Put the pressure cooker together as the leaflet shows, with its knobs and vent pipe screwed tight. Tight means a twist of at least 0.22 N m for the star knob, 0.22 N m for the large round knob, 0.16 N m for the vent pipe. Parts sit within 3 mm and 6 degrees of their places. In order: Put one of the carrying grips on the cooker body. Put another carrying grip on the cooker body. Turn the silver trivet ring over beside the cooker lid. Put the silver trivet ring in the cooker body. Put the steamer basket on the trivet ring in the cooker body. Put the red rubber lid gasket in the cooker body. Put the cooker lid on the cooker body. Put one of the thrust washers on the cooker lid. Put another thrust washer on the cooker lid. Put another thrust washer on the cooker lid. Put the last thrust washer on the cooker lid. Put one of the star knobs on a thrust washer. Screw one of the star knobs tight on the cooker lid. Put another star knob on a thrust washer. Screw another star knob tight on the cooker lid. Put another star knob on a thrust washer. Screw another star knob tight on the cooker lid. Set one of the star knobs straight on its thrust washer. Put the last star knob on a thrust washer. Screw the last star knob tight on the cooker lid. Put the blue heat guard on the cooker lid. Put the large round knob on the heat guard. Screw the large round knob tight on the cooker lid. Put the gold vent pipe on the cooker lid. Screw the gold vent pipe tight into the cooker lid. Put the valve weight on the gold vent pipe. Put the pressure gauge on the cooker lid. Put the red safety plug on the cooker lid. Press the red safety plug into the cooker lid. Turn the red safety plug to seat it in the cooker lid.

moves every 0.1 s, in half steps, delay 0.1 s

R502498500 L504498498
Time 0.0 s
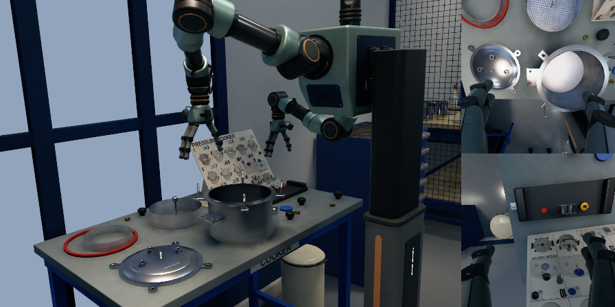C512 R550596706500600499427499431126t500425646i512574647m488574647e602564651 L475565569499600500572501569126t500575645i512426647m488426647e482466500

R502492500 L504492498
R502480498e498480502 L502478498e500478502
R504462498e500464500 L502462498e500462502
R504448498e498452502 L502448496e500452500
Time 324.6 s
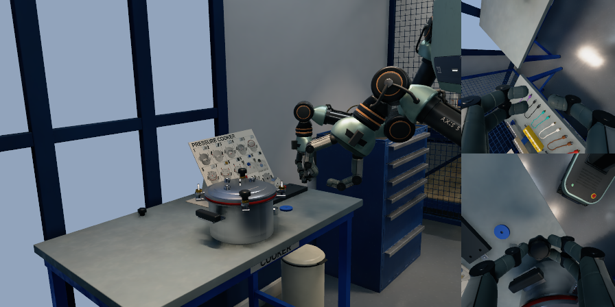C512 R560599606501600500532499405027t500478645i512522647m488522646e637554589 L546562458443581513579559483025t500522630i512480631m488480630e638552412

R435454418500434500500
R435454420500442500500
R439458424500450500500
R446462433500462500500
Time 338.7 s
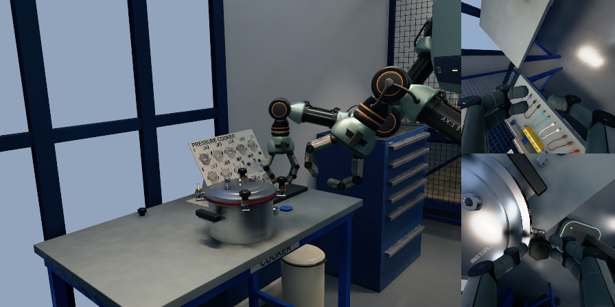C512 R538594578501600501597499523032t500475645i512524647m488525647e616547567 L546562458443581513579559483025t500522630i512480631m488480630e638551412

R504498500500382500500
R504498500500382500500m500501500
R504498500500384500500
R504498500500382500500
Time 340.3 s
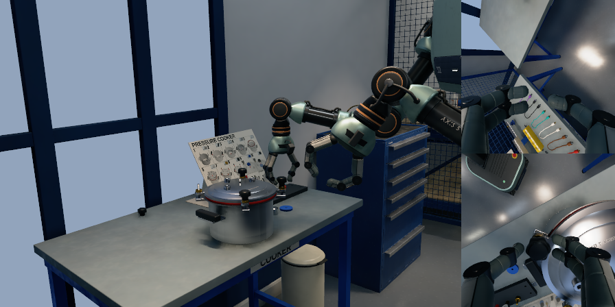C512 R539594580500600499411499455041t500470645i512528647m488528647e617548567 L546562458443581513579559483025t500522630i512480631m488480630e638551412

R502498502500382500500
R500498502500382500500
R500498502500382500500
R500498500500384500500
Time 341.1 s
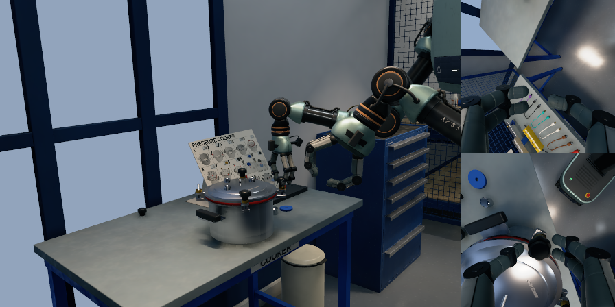C512 R538594580502600500556499417041t500470645i512528647m488528647e616547567 L546562458443581513579559483025t500522630i512480631m488480630e638551412

R502498500500474500500
hold
hold
Rt500504500i500496500m500496500
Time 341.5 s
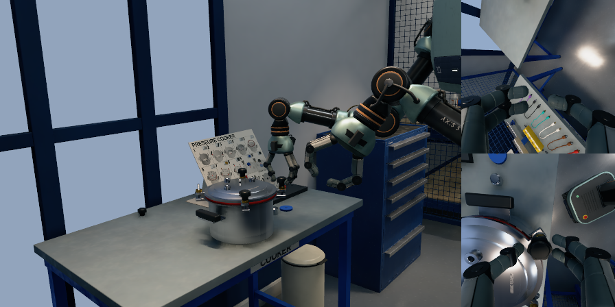C512 R537594580502600500579499439041t500470645i512528647m488528647e616547567 L546562458443581513579559483025t500522630i512480631m488480630e638551412

R502498500500504500500t500505500i500495500m500495500
R502500500500506500500t500505500i500495500m500495500
R502500500500514500500t500505500i500495500m500495500
R504498500500552502500t500505500i500499500m500495500
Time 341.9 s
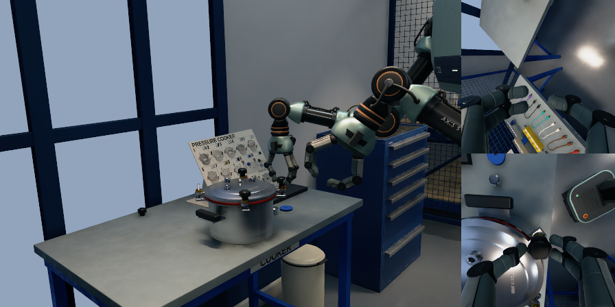C512 R537594580502600500577499436032t500475645i512524647m488524647e616547567 L546562458443581513579559483025t500522630i512480631m488480630e638551412

R506498503500592502500t500501500i500499500m500499500
R506498503500612500500t500504499i500496499m500497499
R506498503500618500500t500508497i500493498m500495498
R504498500500618500500t500510497i500493498m500493498
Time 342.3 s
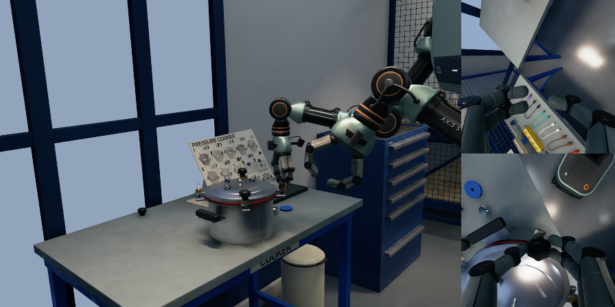C512 R538594580501600499523499403029t500476646i512523647m488522647e617547567 L546562458443581513579559483025t500522630i512480631m488480630e638551412

R506498501500618500500m500493498
R506498499500620500500t500510497i500492498m500492498
R504498498500618500500
R504498498500616500500
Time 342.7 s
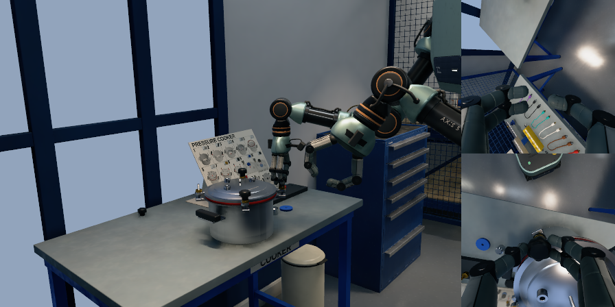C512 R539594581500600499442499419027t500477645i512522646m488522647e617548567 L546562458443581513579559483025t500522630i512480631m488480630e638551412

R504498498500616500500
R504498496500616500500
R504498496500616500500
R504498496500616500500
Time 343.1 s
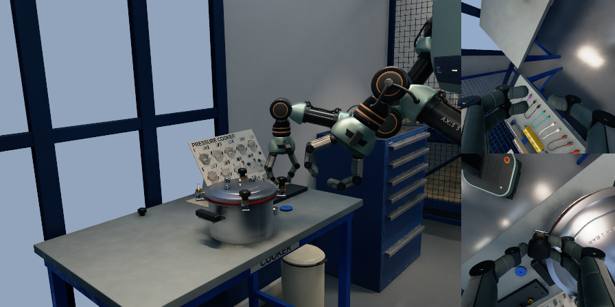C512 R540594580500600499401499490027t500477645i512522646m488522647e617548566 L546562458443581513579559483025t500522630i512480631m488480630e638551411

R502498496500618502500
R502498496500616502500
R500498496500616500500
R500498498500618500500
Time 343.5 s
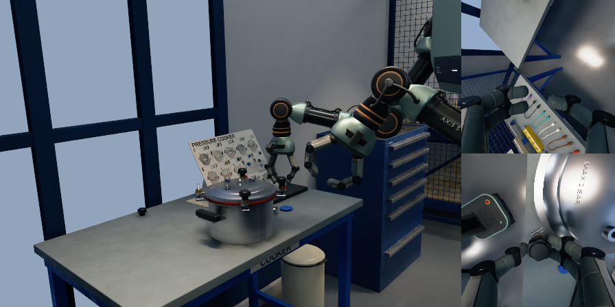C512 R540594579498600500427499568027t500478645i512522647m488522647e617548566 L546562458443581513579559483025t500522630i512480631m488480630e638551412

R500498498500618500500
R500498498500616500500
R500498498500616500500
R500498500500618502500
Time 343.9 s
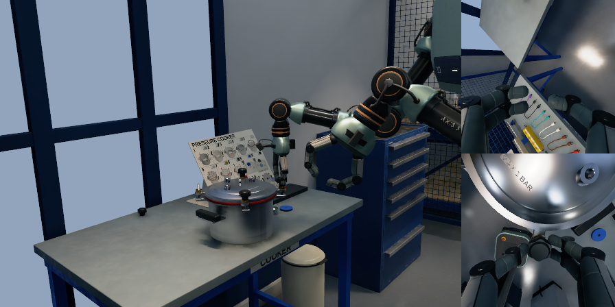C512 R540594578500600501503499600027t500478645i512522647m488522647e617547566 L546562458443581513579559483025t500522630i512480631m488480630e638551412

R500498500500618502500
R502498500500618500500
R502498502500618500500
R502498502500616500500
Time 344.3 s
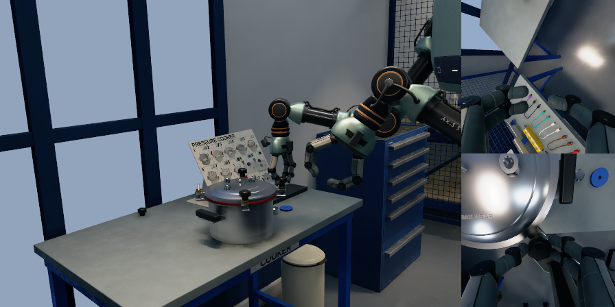C512 R539594578500600502577499564027t500478645i512522647m488522647e616547566 L546562458443581513579559483025t500522630i512480631m488480630e638551412

R502498502500610500500
R502498502500572500500
hold
hold
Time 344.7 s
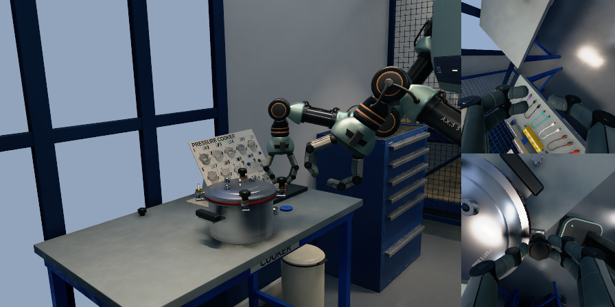C512 R538594579501600501600499507027t500478645i512522647m488522647e616547567 L546562458443581513579559483025t500522630i512480631m488480630e638551412

hold
Rt500505499i500496499m500496499
R502498500500498502500t500499500i500499500m500499500
R502498500500496502500t500498500i500502500m500502500
R502498500500486500500t500497500i500503500m500503500
R502498498500446500500t500497500i500504500m500504500
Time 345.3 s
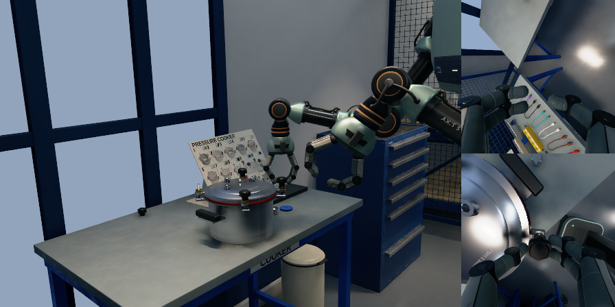C512 R538594579501600501600499508030t500476646i512523647m488523647e616547567 L546562458443581513579559483025t500522630i512480631m488480630e638551412

R502498498500406500500t500495500i500505500m500505500
R504500498500386500500i500503500
R504498500500382500500
R504498500500378500500
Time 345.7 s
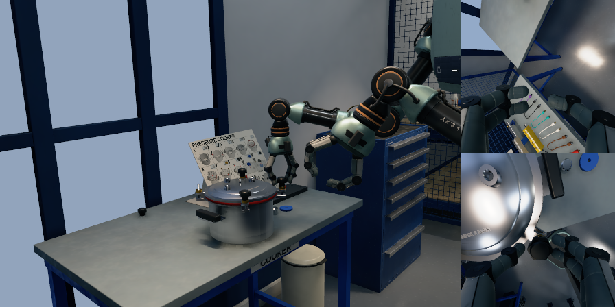C512 R538594578500600501580499560040t500471646i512528647m488528647e616547566 L546562458443581513579559483025t500522630i512480631m488480630e638551412

R504498500500382500500
R504498500500380500500
R506498501500380500500
R504498502500380500500
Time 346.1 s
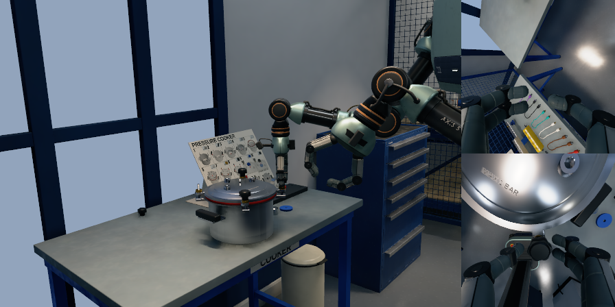C512 R539594578499600501505499600041t500470646i512528647m488529647e616547566 L546562458443581513579559483025t500522630i512480631m488480630e638551412

R504498502500378500500
R504496502500380500500
R504498502498380500500
R502498502498382500500
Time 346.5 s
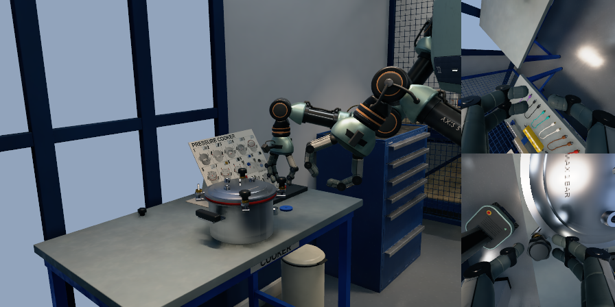C512 R540594579499600500426499568041t500470646i512528647m488529647e617548566 L546562458443581513579559483025t500522630i512480631m488480630e638551412

R502498502500380500500
R502498502500380502500
R504498502500382500500
R504498502500382500500
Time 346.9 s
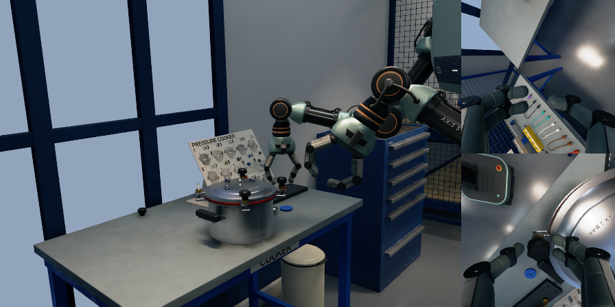C512 R540594580499600499401499488041t500470646i512528647m488529647e617548566 L546562458443581513579559483025t500522630i512480631m488480630e638551412

R502498502500382500500
R502498502500378500500
R502500502500380500500
R500500500500382500500
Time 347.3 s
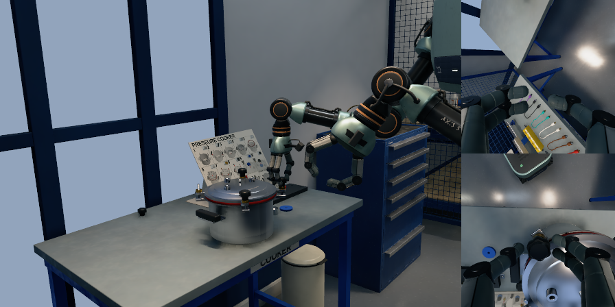C512 R539594581500600499445499416041t500470646i512528647m488529647e617548567 L546562458443581513579559483025t500522630i512480631m488480630e638551412

R500498500500382500500
R500498500500382500500
R502498500500378500500
R500498500500380500500
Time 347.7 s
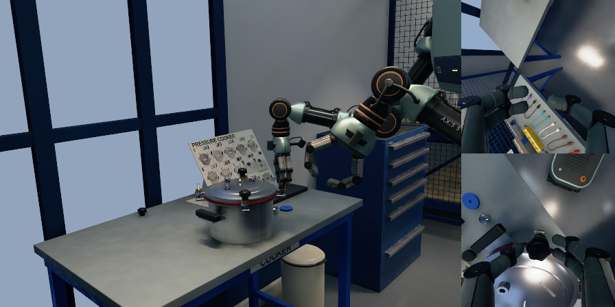C512 R538594580502600499528499404041t500470646i512528647m488529647e617547567 L546562458443581513579559483025t500522630i512480631m488480630e638551412

R500498498500388500500
R502498498500430500500
hold
hold
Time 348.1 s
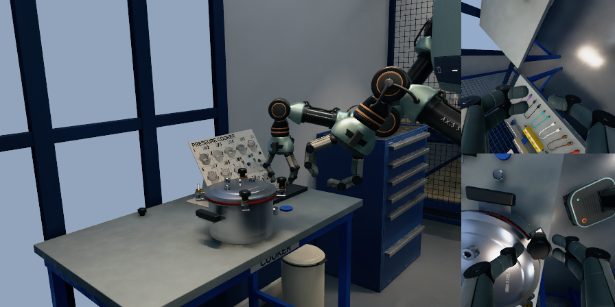C512 R537594579502600501585499447041t500470646i512528647m488529647e616547567 L546562458443581513579559483025t500522630i512480631m488480630e638551412

hold
Rt500505500i500494500m500494500
R502498502500502500500
R502498502500504500500t500505500m500494500
R502498502500514500500t500505500i500494500m500494500
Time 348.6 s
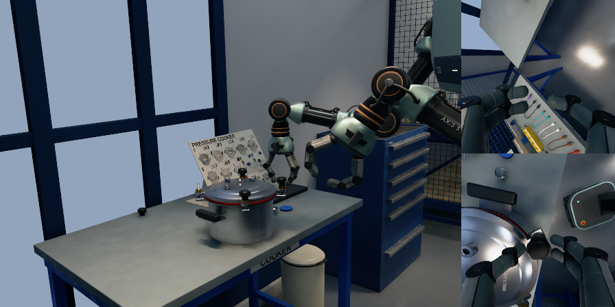C512 R538594579502600501586499449034t500474646i512525647m488525647e616547567 L546562458443581513579559483025t500522630i512480631m488480630e638551412

R502498502500554502500t500506500i500499500m500494500
R502498502500594502500t500502499i500498499m500498499
R502500502500616500500t500506498i500495498m500495498
R504500502500622500500t500507497i500493498m500494497
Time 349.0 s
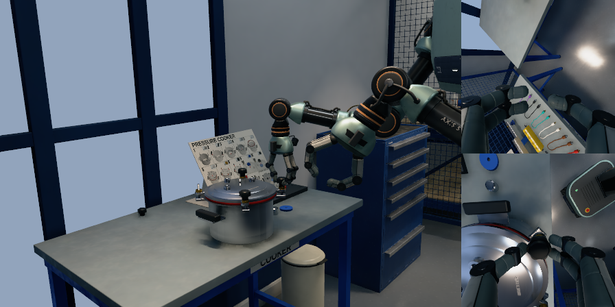C512 R538594580501600500562499422030t500476646i512524647m488522648e617547567 L546562458443581513579559483025t500522630i512480631m488480630e638551412

R504498502500620500500t500508497i500493498m500494498
R506498501500620500500t500509497i500492498m500493498
R506496501500620500500t500510497
R506496499500620500500
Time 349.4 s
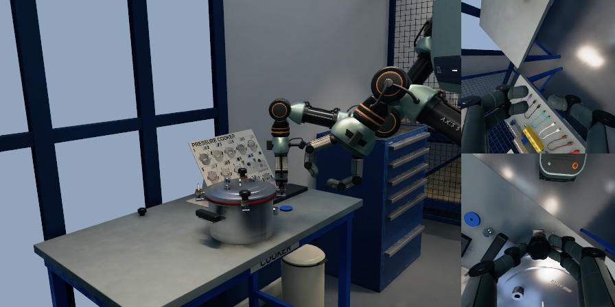C512 R538595581501600499480499402028t500477645i512523647m488521646e617547567 L546562458443581513579559483025t500522630i512480631m488480630e638551412

R506496499500620500500m500493498
R506496499500620502500
R504496498500620502500
R504496498500620500500
